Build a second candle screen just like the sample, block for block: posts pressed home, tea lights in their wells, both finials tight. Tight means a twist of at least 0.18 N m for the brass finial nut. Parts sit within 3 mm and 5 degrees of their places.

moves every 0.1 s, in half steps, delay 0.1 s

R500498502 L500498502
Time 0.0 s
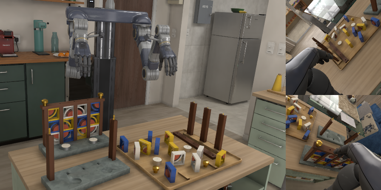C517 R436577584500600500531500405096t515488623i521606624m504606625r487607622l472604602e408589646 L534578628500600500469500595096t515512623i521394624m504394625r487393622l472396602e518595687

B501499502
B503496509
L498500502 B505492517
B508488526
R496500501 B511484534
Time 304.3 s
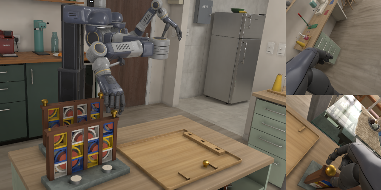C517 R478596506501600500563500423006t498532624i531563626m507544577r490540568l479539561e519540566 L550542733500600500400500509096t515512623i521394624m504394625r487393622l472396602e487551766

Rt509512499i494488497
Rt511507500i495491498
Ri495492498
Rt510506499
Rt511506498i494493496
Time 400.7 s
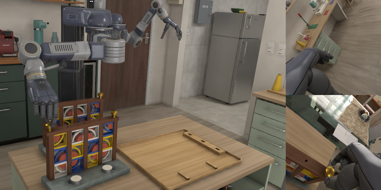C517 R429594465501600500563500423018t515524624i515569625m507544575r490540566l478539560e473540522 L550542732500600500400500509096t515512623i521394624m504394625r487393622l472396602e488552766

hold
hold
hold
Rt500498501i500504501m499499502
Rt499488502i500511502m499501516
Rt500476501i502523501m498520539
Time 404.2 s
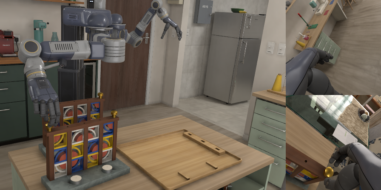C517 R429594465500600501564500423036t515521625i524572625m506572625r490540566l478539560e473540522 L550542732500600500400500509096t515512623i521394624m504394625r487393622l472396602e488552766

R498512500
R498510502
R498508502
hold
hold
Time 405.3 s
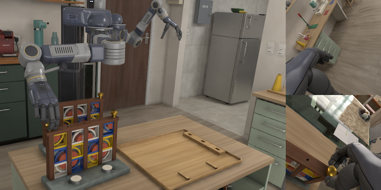C517 R429596465500600501564500423023t515527625i524566625m506565625r490540566l478539560e473542522 L550542732500600500400500509096t515512623i521394624m504394625r487393622l472396602e488552766

Rt500500499i500495500m500495500
R498500500t500499500i500495500m501500500
Rt501510498i499496499m500495498r500500499l501500499
Rt502524493i499492497m500491496r500500497l501500497
Rt503530489i498489495m499487494
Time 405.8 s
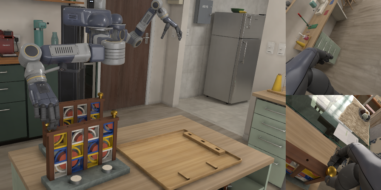C517 R429596465501600501564500423020t515528625i524562626m506563625r490540566l479539559e473542522 L550542732500600500400500509096t515512623i521394624m504394625r487393622l472396602e488552766

Rt502524491i498490496m500489495r500500497
Rt502523492i498489496m500488495r500500497l501501497
hold
Rr500500497
R498498500498508500500m499488495r500500497l500500498
R498498502498520500500
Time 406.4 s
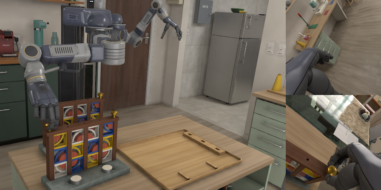C517 R429596465500600501564500423018t516530624i524562625m507563625r490540561l479540555e473542522 L550542732500600500400500509096t515512623i521394624m504394625r487393622l472396602e488552766

R498498502500526500500t502524491r500501497l500500498e524494508
R498498500500526500500t502523492l500501498
R498498500500526500500t504526490i498488496m499486494
R498498500500528500500t505529489i497487496m499485494r500501499
R496498501500528500500t506532487i497486495m499483493r500501499l500501499
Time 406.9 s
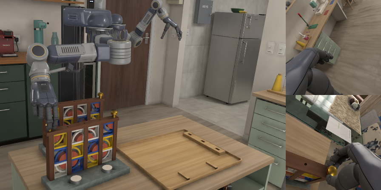C517 R430596465500600500545500411018t514530624i524562625m506564625r490541557l478541552e479541524 L550542732500600500400500509096t515512623i521394624m504394625r487393622l472396602e488552766

R496498501500528500500i497486495
R496498501500528502500m500483492r500501499e524494512
R496498501500528502500r499502499
R496498501500528500500
R496500501500526500500
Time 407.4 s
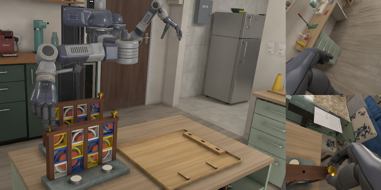C517 R430596465500600500517500402017t514530624i524561625m506563626r490542556l478542551e487541528 L550542732500600500400500509096t515512623i521394624m504394625r487393622l472396602e488552766

R496500501500522500500
R496498501500516500500
R496498501500510500500
R496500501500508500500
R494500501500510500500
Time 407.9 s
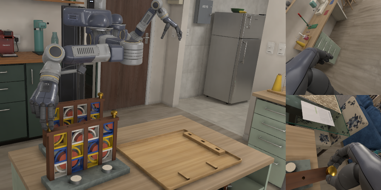C517 R430596465500600500502500400017t514530624i524561625m506563625r490543556l478542551e490542530 L550542732500600500400500509096t515512623i521394624m504394625r487393622l472396602e488552766

R494498501500510500500
R496498501500510502500
R496500501500510502500t507532486i497485494
R494498503500510500500
R494498503500510500500
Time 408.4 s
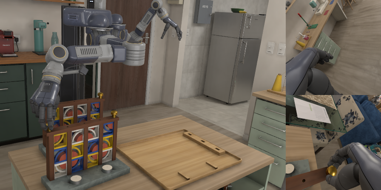C517 R430596465500600500493500400017t514530624i524561625m506563625r490543556l478542551e492543532 L550542732500600500400500509096t515512623i521394624m504394625r487393622l472396602e488552766

R494500501500508500500e505496503
R494498503500508500500e505494503
R496498503500516500500e514498510
R496500501502524500500
R496498503502522500500
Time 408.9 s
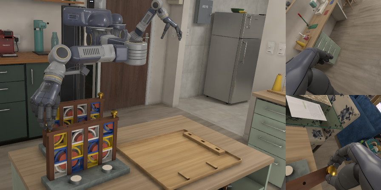C517 R430596465500600500481500402017t515531624i524562625m506563625r490543556l478542551e495542534 L550542732500600500400500509096t515512623i521394624m504394625r487393622l472396602e488552766

R496498503500514500500
R494500503500510500500
R494498503500510500500
R494498503500510500500
R494500503500510500500
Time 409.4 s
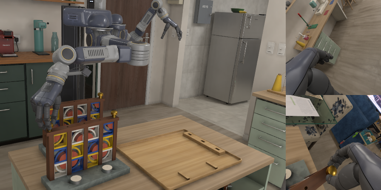C517 R430596465500600500470500405017t514531624i524562625m506564626r490543556l478542551e497543535 L550542732500600500400500509096t515512623i521394624m504394625r487393622l472396602e488552766

R494500503500510502500t508532486
R494498503502510502500
R494498503502510500500
R494500503500510500500
R496498503500510500500
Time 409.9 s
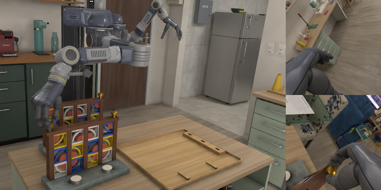C517 R430596465500600500461500408017t514530624i524562625m506563625r490543556l478542551e498544536 L550542732500600500400500509096t515512623i521394624m504394625r487393622l472396602e488552766

R496498503500510500500
R494500503500510500500e505494503
R494498503500510500500e505494503
R496498503502510500500
R496500503502510500500
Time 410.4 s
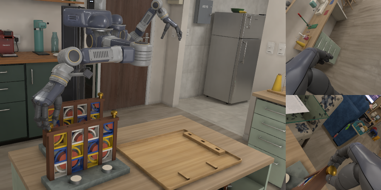C517 R430596465500600499454499411017t514531624i524562625m506564626r490543556l478542551e499544537 L550542732500600500400500509096t515512623i521394624m504394625r487393622l472396602e488552766

R496498503500510500500
R494498503500510500500t509532486
R498498502500500500500
hold
hold
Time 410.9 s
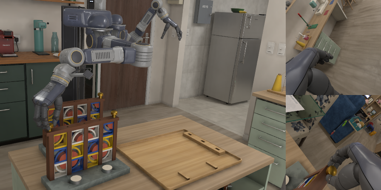C517 R430596465500600499449499414017t514531624i524562625m506564626r490543556l478542551e500545538 L550542732500600500400500509096t515512623i521394624m504394625r487393622l472396602e488552766

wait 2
Rt508529489i498486495m499484493
Rt504514496i499494498m500493497
Rt500499500i500501500m501500500
Rt500498500i499502500m500502500
Rt500497500i499503500m500503500
Rt500497500i500503500m499503500
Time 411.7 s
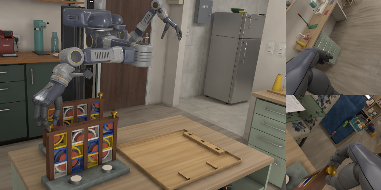C517 R430596465500600499449500414022t514528624i524564625m506566626r490543556l478542551e500545538 L550542732500600500400500509096t515512623i521394624m504394625r487393622l472396602e488552766

R498500500t501491500i500509500m500509500r500499502l500499501
Rt501489500i500512500m500510500r500498506l501498505
Rt501492500i500509500r500499504l500499504
Rt500496500m500503499r501497504l500499503
Rr501498504l500500502
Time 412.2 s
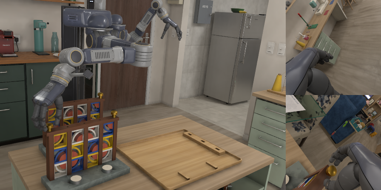C517 R430596465500600500449500414043t515518624i524576625m506576626r490541560l478540555e500545538 L550542732500600500400500509096t515512623i521394624m504394625r487393622l472396602e488552766

hold
Rr500500502l501500502
Rr500500502
Rr500501501l500500502
Rr500501501l500500502
Rr499501501
Rt500499500i500502500m500502500
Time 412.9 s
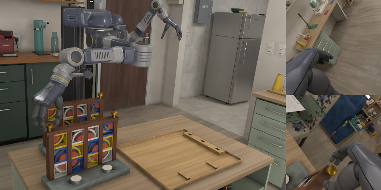C517 R430596465500600500449500414044t515517624i524576625m506576625r490540565l478540559e500545538 L550542732500600500400500509096t515512623i521394624m504394625r487393622l472396602e488552766

R498482502t500492500i500508500m500508500e500484500
R499458504e505472503
R501438518t500494500e512464508
R505426538
R510420555l501499500
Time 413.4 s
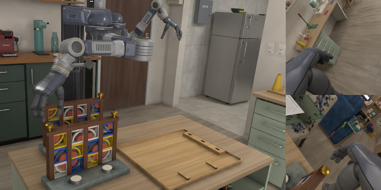C517 R430586468500600499449500414059t515510625i524584625m506584625r490540566l478540559e501539539 L550542732500600500400500509096t515512623i521394624m504394625r487393622l472396602e488552766

R510422567
R507436560e524458530
R504454544e516466523
R501474526e508484513
hold
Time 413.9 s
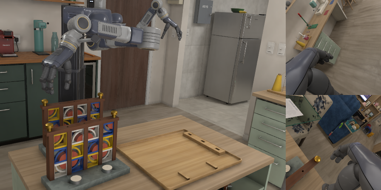C517 R432569482500600499449499414060t515509624i524584625m506584625r490540566l479539559e507529546 L550542733500600500400500509096t515512623i521394624m504394625r487393622l472396602e488552766

hold
hold
R498500500
hold
hold
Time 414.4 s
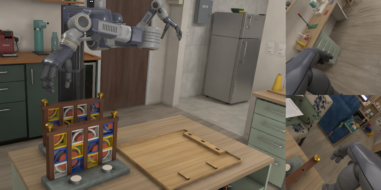C517 R432569483500600500449500414060t515509624i524584625m506584625r490540566l479539559e507529547 L550542732500600500400500509096t515512623i521394624m504394625r487393622l472396602e488552766

hold
hold
hold
hold
hold
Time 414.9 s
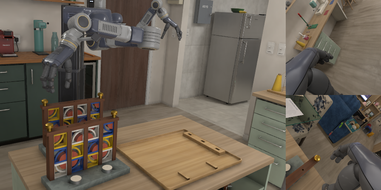C517 R432569483500600500449500414060t515509624i524584625m506584625r490540566l479539559e507529547 L550542733500600500400500509096t515512623i521394624m504394625r487393622l472396602e488552766

done
